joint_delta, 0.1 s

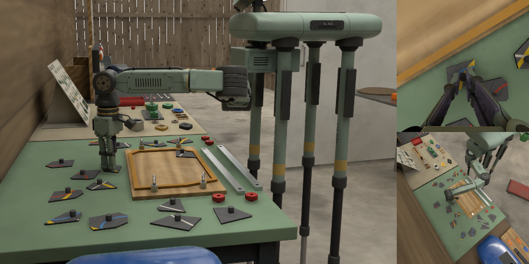R joints -77 105 90 94 -105 -89 13, 692 260 24, 0 0 -100, 50 87 0, 12. Torso joints 617. Base. Camera 695 1623 428, -19 -96 -22, -98 20 0

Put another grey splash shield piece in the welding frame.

R495521484492478484516488 T501 B500500500
